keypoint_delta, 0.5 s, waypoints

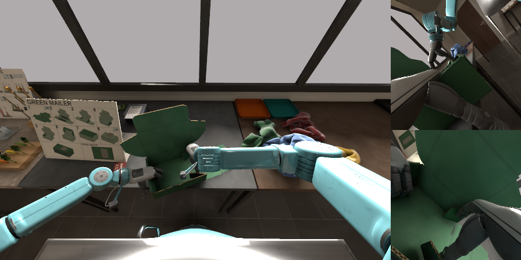R -10 539 283, 0 100 0, -35 0 94, 91, tips 14 -5 124, 20 99 126, 4 102 126. L -164 592 223, 38 91 15, -85 40 -34, 59, tips 61 32 105, 20 -41 115, 5 -43 114. Base. Head 0 49. Camera 1453, 0 75 66, 100 0 0

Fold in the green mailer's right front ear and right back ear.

R481499495503500495499501504t504488497i501507499m501506500 L499510499497502498504498501t499501500i500499501m500500500 B500500500 E501500
